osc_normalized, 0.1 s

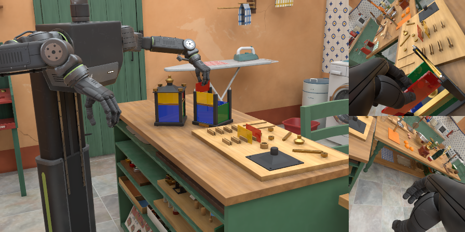R 416 -342 302, 0 0 -100, 94 34 0, 40, tips 13 13 104, 18 66 105, 3 66 106, -10 66 102, -23 68 92. L 192 678 204, 0 2 -100, -98 18 0, 0, tips 13 -34 104, 19 -46 105, 6 -46 105, -9 -35 47, -18 -35 43. Base. Camera 1060 -1078 572, -49 83 -26, 86 50 -3

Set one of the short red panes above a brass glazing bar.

[0.000, 0.000, 0.000, 0.000, 0.000, 0.000, 0.00, 0.000, 0.000, 0.000, 0.000, 0.000, 0.000, 0.000, 0.000, 0.000, 0.000, 0.000, 0.000, 0.000, 0.000, 0.000, 0.001, 0.003, -0.064, 0.000, 0.000, 0.000, 1.00, 0.000, 0.000, 0.000, 0.000, 0.000, 0.000, 0.000, 0.000, 0.000, 0.000, 0.000, 0.000, 0.000, 0.000, 0.000, 0.000, 0.000, 0.000]
